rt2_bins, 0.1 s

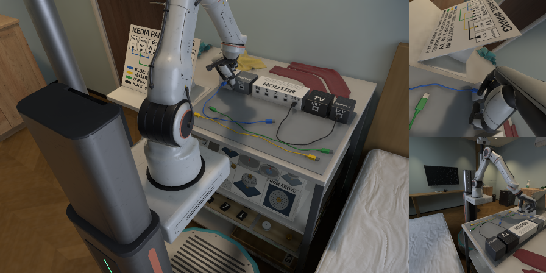R 643 189 80, 24 -9 -97, 51 86 4, 10, tips 24 44 154, 25 90 157, 9 61 105, -14 57 94, -30 56 85. Base. Camera -373 -469 797, 59 48 -65, 58 -81 -8

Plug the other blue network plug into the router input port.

0 126 123 129 129 131 114 236 128 128 128 128 128 128 128 128 128 128 128 128 128 128 128 128 128 128
